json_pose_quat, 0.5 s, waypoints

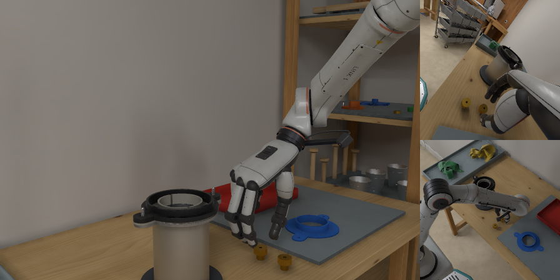R 578 -42 55, 1 4 -100, 18 98 4, 42, tips 21 35 177, 34 98 178, 9 98 178, -14 57 94, -30 56 85. Base. Camera 27 574 404, 74 -64 -18, -65 -76 0
{"arm": {"position": [0.578, -0.042, 0.055], "rotation": [0.002, 0.088, 0.996, 0.021], "gripper": 0.042, "thumb": [0.021, 0.035, 0.177], "index": [0.034, 0.098, 0.178], "middle": [0.009, 0.098, 0.178], "ring": [-0.014, 0.057, 0.094], "little": [-0.030, 0.056, 0.085]}, "base": [0.000, 0.000, 0.000]}

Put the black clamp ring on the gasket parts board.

{"arm": {"position": [0.579, -0.040, 0.168], "rotation": [-0.001, 0.142, 0.990, 0.017], "gripper": 0.066, "thumb": [0.021, 0.021, 0.177], "index": [0.034, 0.111, 0.178], "middle": [0.009, 0.112, 0.178], "little": [-0.030, 0.056, 0.084]}}
